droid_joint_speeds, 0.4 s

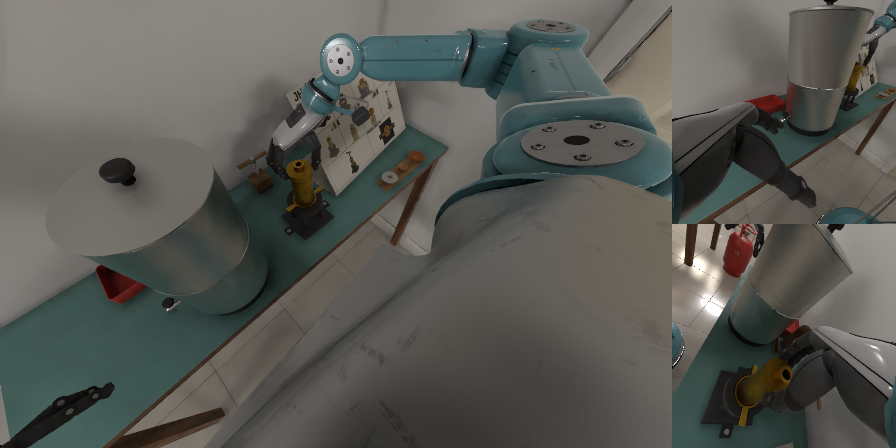R joints 77 78 -73 115 102 -55 -31, 439 -287 192, 0 0 -100, 47 88 0, 51, tips 15 12 124, 21 78 126, 4 78 125. L joints -25 57 15 137 86 -50 16, 313 205 152, -22 -63 -74, -94 33 0, 96, tips 15 12 123, 21 -106 124, 4 -106 125. Torso joints 269. Base. Camera 129 -52 569, 35 -40 -85, -76 -65 0

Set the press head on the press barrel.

[-0.08, 0.08, -0.01, 0.65, -1.66, -0.15, 2.75, 0.63, 0.000, 0.000, 0.000, 0.000, 0.000, 0.000, 0.000, 0.000, 0.000, 0.00, 0.00, 0.00, 0.00, 0.00, 0.00, 0.00, 0.00, 0.000, 0.000, 0.000, 0.000, 0.000, 0.000, 0.000, 0.000, 0.000, 0.000, 0.000, 0.000, 0.000]
